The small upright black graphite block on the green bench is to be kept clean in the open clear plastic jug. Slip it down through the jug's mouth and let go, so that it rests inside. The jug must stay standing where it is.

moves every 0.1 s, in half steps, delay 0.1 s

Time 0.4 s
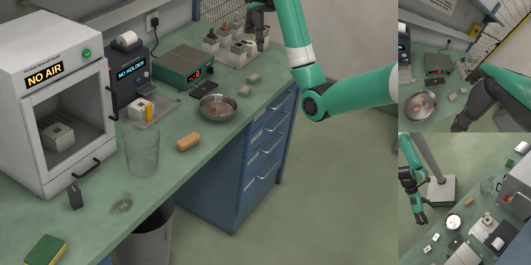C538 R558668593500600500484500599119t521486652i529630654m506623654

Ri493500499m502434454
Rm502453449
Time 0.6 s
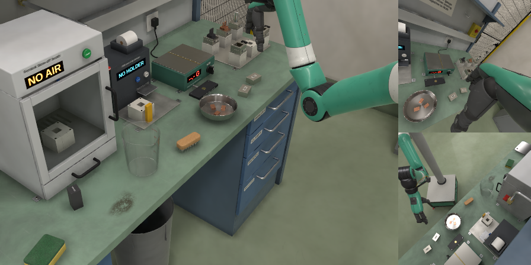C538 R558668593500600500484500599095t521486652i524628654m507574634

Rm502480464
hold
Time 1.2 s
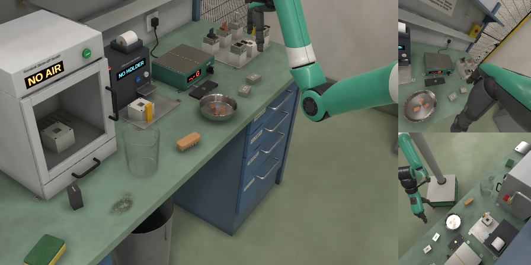C538 R557668593499600500484500599079t521488652i521620655m508554593

R470502466496496520500t500513501i500492499
R456504451496494525500t500513500
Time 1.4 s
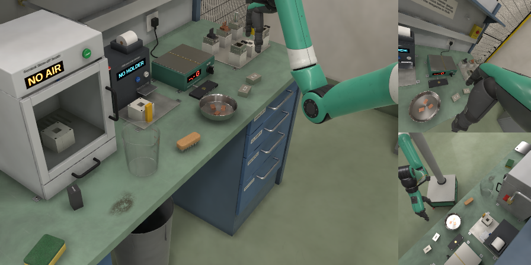C538 R554669589491600499482500598066t522497653i522613655m508554593

R440506434495492527500t500512500i500494499
R428510423493492526500t500512500i500489500
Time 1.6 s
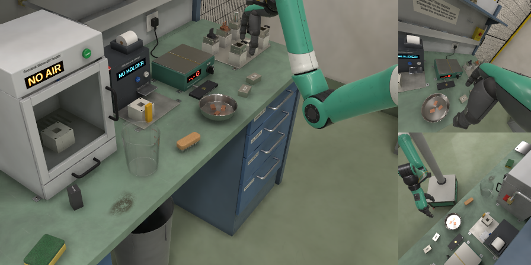C538 R547669582481598497479499598058t522505653i521611655m508554593

R422510418493492526500t500512500i500488500
R422510416492492528500t500511500i500490500
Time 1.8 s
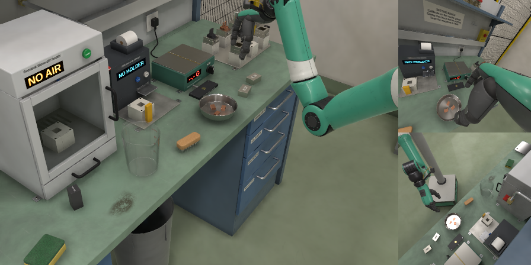C538 R537670572472596494476499597046t522512653i521602655m508554593

R424512417492492528500t500503500i500495500
R422514418490492527500t500502500i500497500
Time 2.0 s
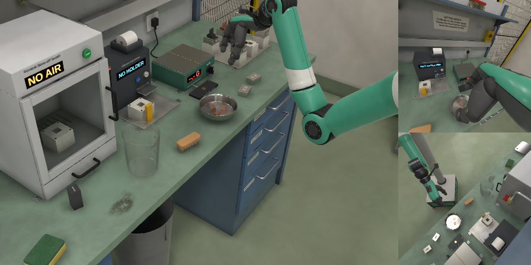C538 R528671563462592490473499596039t522517653i521598655m508554593

R422516418490492527500t500498500i500499500
R422516418491492525500t500506500i501493500m500500499
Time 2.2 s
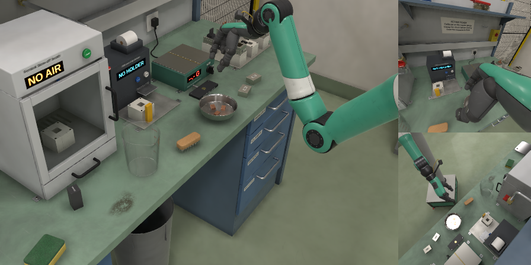C538 R519673553454588486471500596039t522517653i521597655m508554593

R420516417494492520500t500502500i500499500m500500501
R417518417497492510500t500505500i500495500m500500499
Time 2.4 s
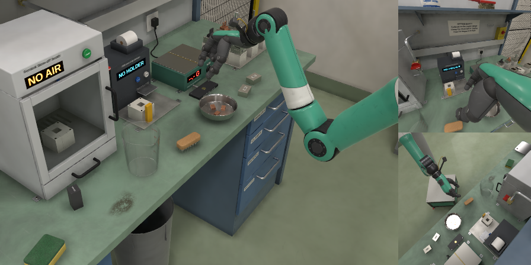C538 R510675544448584482468500595034t522520653i522593655m508554592

R417520417498492504500t499500500i499503500m500500501
R417518417499492502500
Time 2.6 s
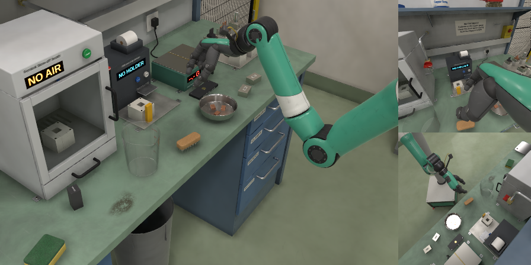C538 R500677534448583480465500594033t521521653i522593655m508554592

R417520417500492500500t500499500
R416522419500492500500i500501500
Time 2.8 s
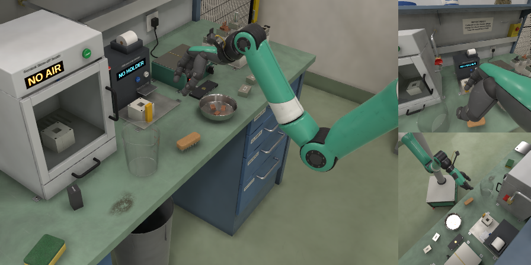C538 R491679525449583479462500592035t521520653i521596655m508554593

R416526419499492502500
R418530420499492502500
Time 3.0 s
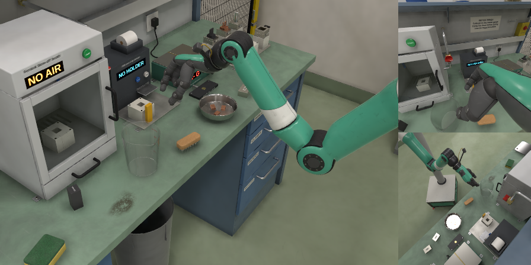C538 R481682516449583477459501591035t521520653i521596655m508554593

R419532423502492501500
R417534422502492501500
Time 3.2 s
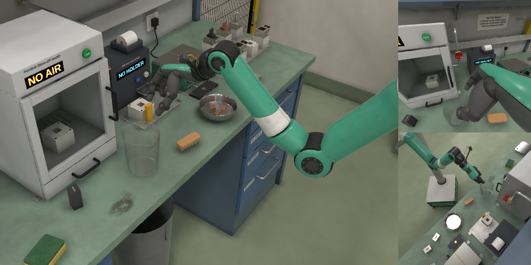C538 R472686507450583476456500590035t521520653i521596655m508554593

R416538424499492502500
R419542427499494502500
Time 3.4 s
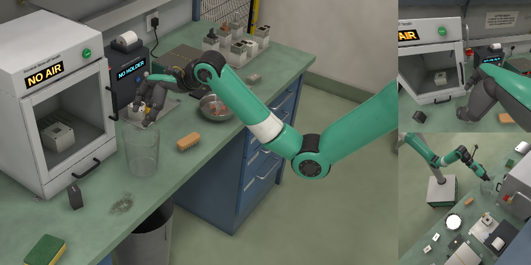C538 R463690498451583474453500588035t521520653i521596655m508554593

R419548430499494502500
R420554433501492503500
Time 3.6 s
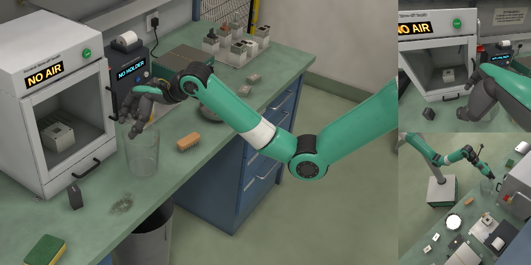C538 R453695490452583472451501587035t521520653i521596655m508554593

R423558436501492503500
R424566439499494502500
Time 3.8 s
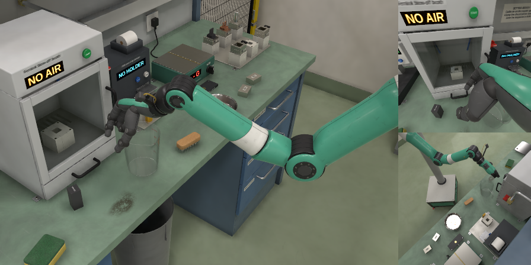C538 R445702482453583471448500586035t521520653i521596655m508554593

R430568449502494501500
R441566462502492501500
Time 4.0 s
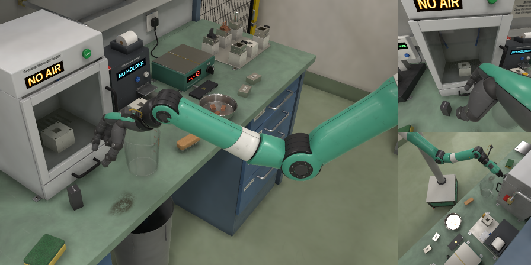C538 R436710476454583470446500584035t521520653i521596655m508554593

R455556474499492502500
R466546482499494502500
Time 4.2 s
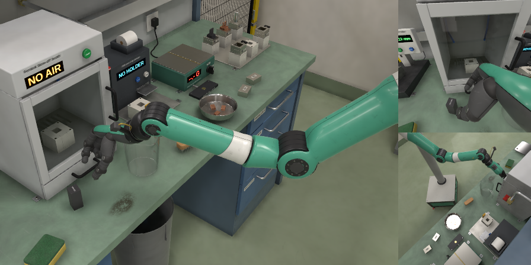C538 R431716472455583468443501582035t521520653i521596655m508554593

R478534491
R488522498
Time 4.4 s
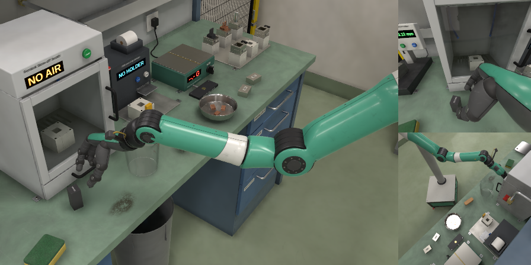C538 R428720471455583468442501581035t521520653i521596655m508554593

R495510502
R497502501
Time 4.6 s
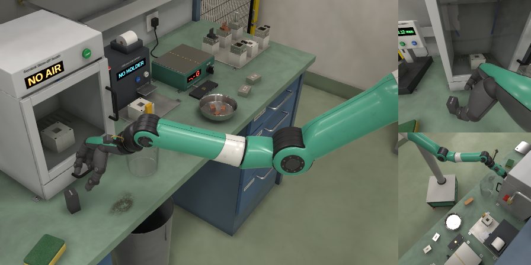C538 R428722471455583468442501581035t521520653i521596655m508554593

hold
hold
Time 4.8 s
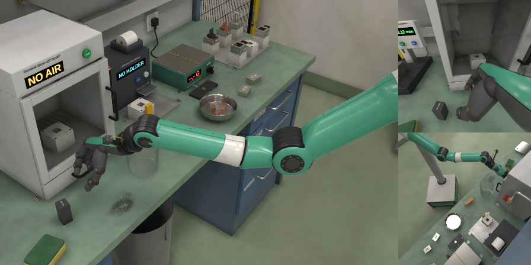C538 R427722470455583468442500582035t521520653i521596655m508554593

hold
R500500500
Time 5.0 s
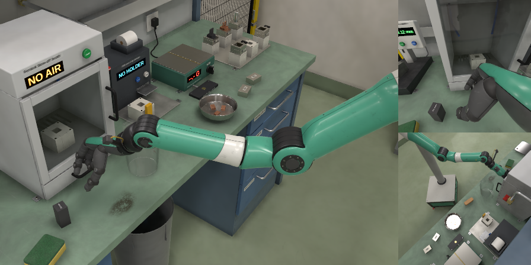C538 R427722471455583468442500582035t521520653i521596655m508554593

R495500488500498500500
R489502474500496500500
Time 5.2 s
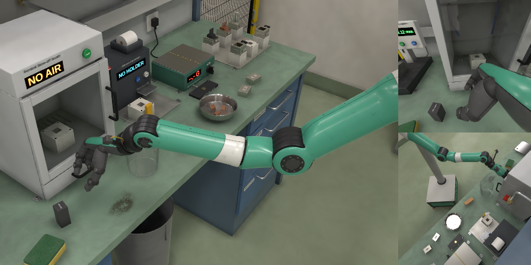C538 R427722470455583467442500581035t521520653i521596655m508554593

R479506455500496500500
R471512444500494500500
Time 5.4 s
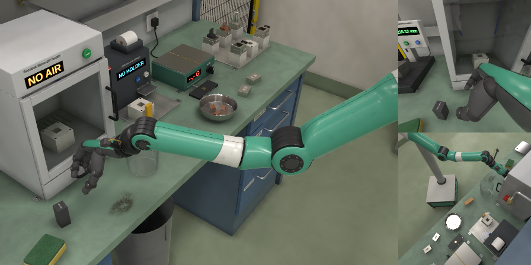C538 R425723465456583466440500580035t521520653i521596655m508554593

R468518449500494500500
R469524461500494500500
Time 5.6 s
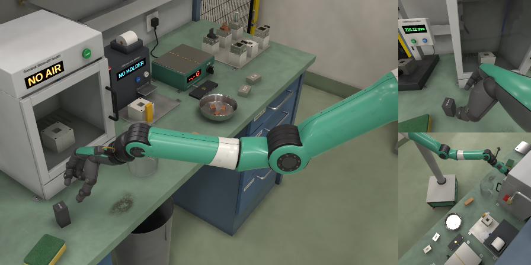C538 R421725459457583465438500579035t521520653i521596655m508554593

R472524472
R479520480499496502500
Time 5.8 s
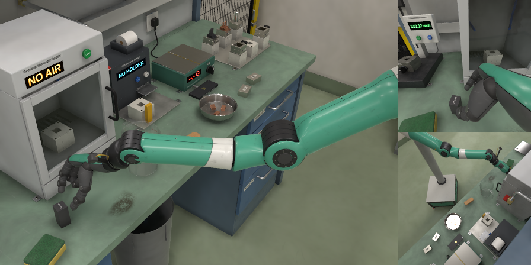C538 R418728455457583465437500578035t521520653i521596655m508554593

R486512488
R492508494
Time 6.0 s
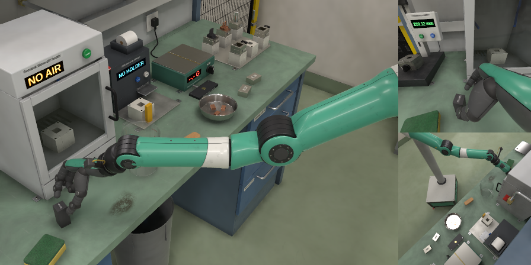C538 R416729454457583464436500577035t521520653i521596655m508554593

hold
hold
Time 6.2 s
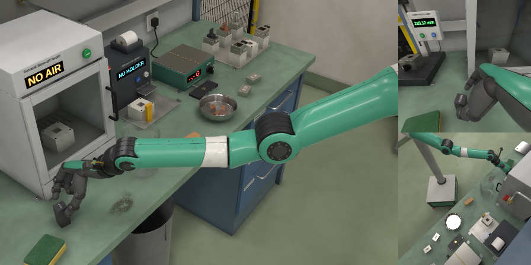C538 R416730453457583464436500577035t521520653i521596655m508554593

hold
hold
R498500492t500501500i500499500
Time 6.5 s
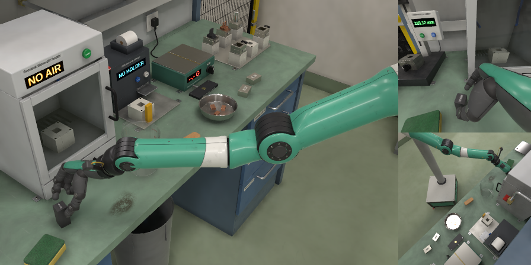C538 R416730453457583464436500577035t521520653i521596655m508554593

R497502485t500505500i500495500m500500499
R497502485t500503500i500498500
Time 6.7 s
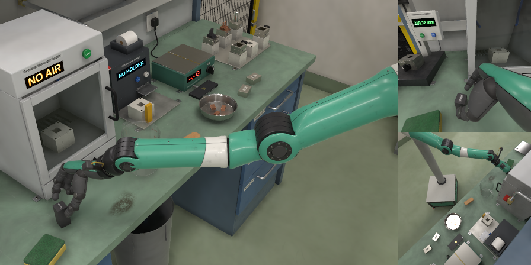C538 R415730452457583464436500577035t521520653i521596655m508554593

R499500493t500505500i500495500
R499500497t500504500i500495500
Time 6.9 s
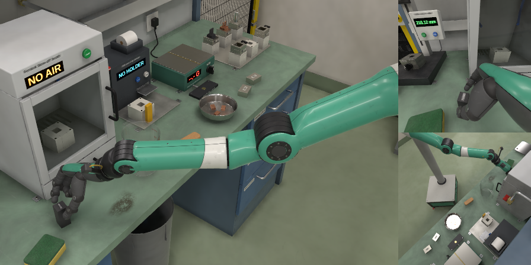C538 R415730451457583464436500577031t521523653i522593655m508554592

Rt500504500i501495500m500500501
Rt500504500i501494500
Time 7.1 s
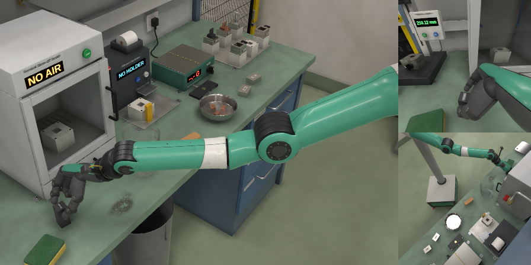C538 R415730450457583464436500577026t521526653i522590655m508554592

Rt500504500i501495500
Rt500504500i500495500
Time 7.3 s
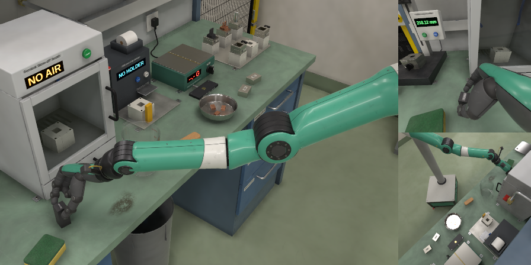C538 R415730450457583464436500577022t521528653i523587655m508554593

Rt500505500i500495500
Rt500505500i500495500
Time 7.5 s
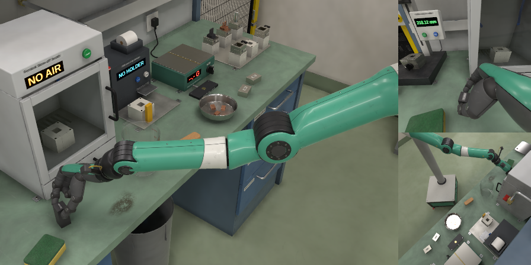C538 R415730450457583464436500577019t521530653i523584655m508554593

Rt500505500i501495500
Rt500505500i500499500
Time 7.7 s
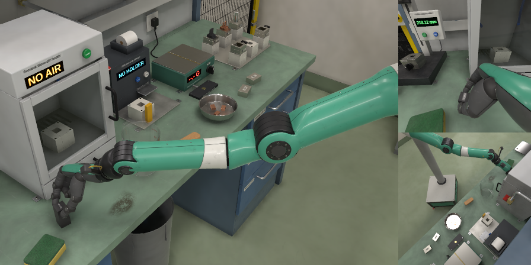C538 R415730450457583464436500577015t522533654i523581655m508554593

Rt500506498i501494498m500500499
R500498500t501512496i502487496m500499496
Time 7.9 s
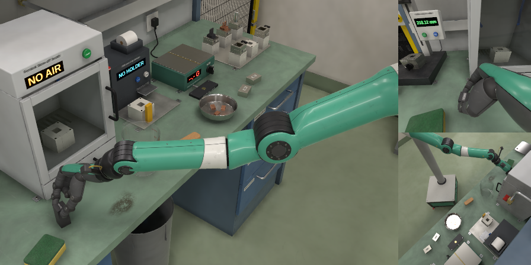C538 R415730450457583464436500577013t522534654i523581655m508554593

R502486501t501517495i503481494
R504470502i503483495m500500496
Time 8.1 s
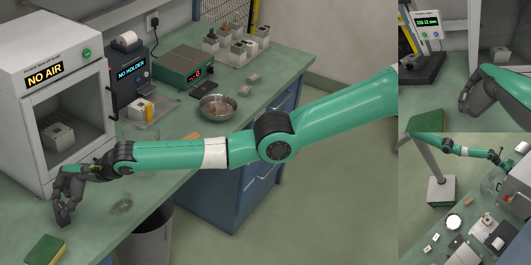C538 R415729450457583464436500577012t521535653i523580654m509554590

R507452508t502516496m500500496
R513438518500502500500m500500496
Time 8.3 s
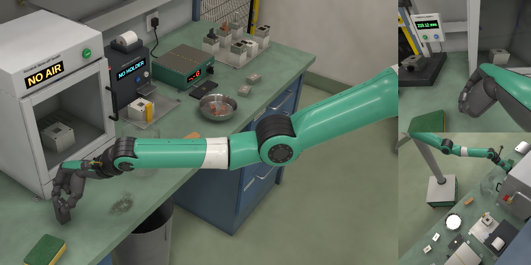C538 R416724451457583464436500577012t521535653i524579654m509554588

R527428530500514500500m500500496
R537424540500526500500
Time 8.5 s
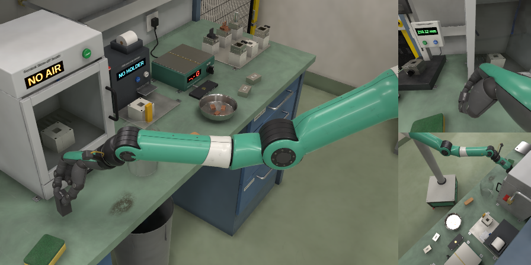C538 R419716455455583466440500580012t521535653i524579654m509554585

R544428549500532500500m500500496
R547434552501534498500
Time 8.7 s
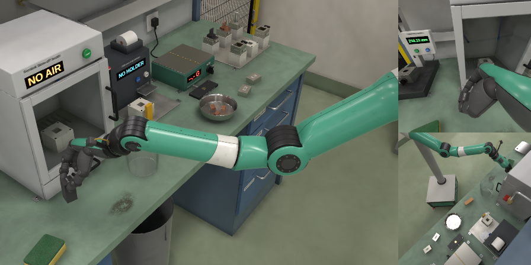C538 R424708460451582472450500586012t521535653i524579654m509554583

R551440557501534498500t503517496m500500496
R554446560501534498500
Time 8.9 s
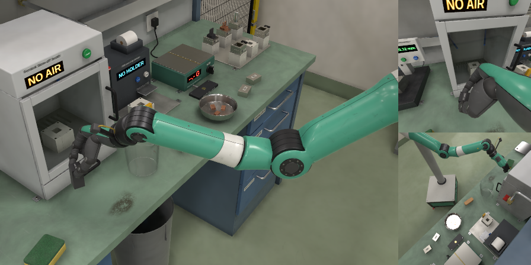C538 R429701466448583478461500592012t521535653i524579654m509554581

R556452566501534498500m500501498
R557456567501534498500
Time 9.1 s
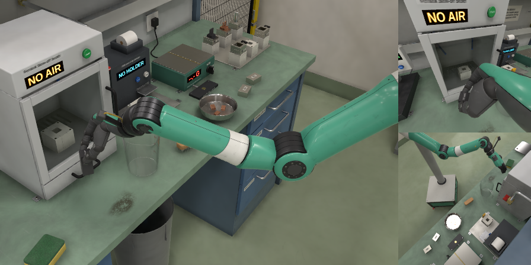C538 R436696474446583485474500596012t521535653i524579654m509554579

R559462568501534498500
R559470568501534498500
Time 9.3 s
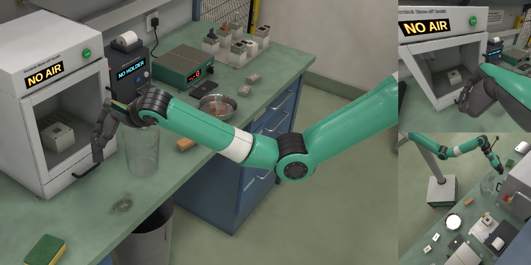C538 R442692482444582492486500599012t521535653i524579654m509555579

R562480571501536498500
R561484573501536498500
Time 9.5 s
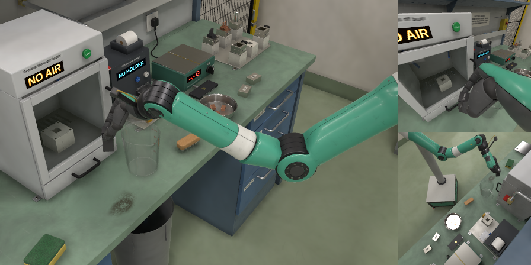C538 R449689490443582499500500600012t521535653i524579654m509555579

R559492568501534498500
R553502562501534498500
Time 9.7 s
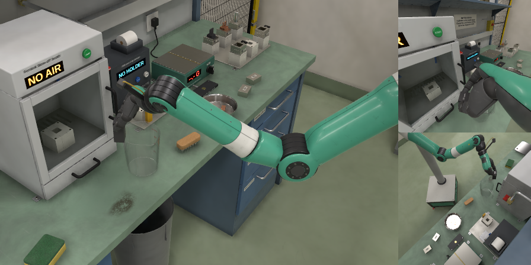C538 R456688498444582507512501599012t521535653i524579654m509555579

R543510550501532498500
R532510537501528498500
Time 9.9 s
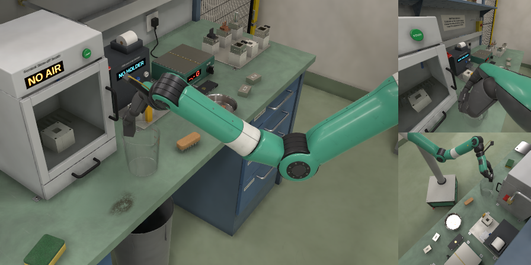C538 R461689504445583513524501597012t521535653i524579654m509555579

R521508525501516498500
R512506516
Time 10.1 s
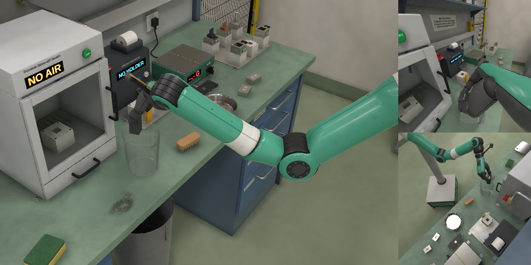C538 R464690507446583517531500595012t521535653i524579654m509555579

R507504508t504516495m500501500
R501500503
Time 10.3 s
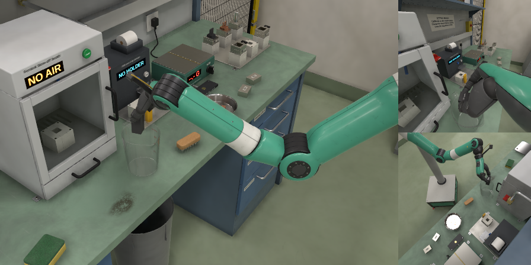C538 R464691508447583517531500595012t522535653i524579654m509555579

hold
hold
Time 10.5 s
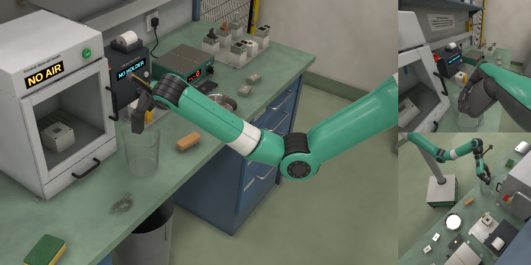C538 R464691508447583517531500595012t523535653i524579654m509556579

hold
R503512504
